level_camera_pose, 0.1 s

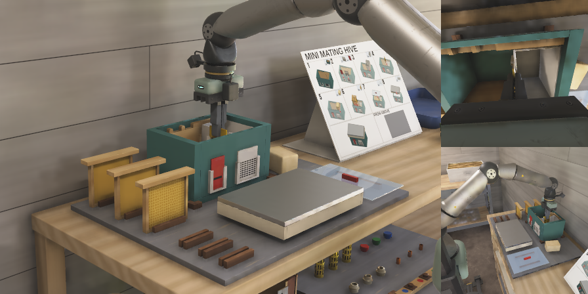R 6 422 1466, 1 100 0, 69 0 72, 2. Base. Camera 554, 1 30 95, 100 -3 0
R502605616501600500569500572002 B500500500

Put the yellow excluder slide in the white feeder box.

R502607616500600500570500572000
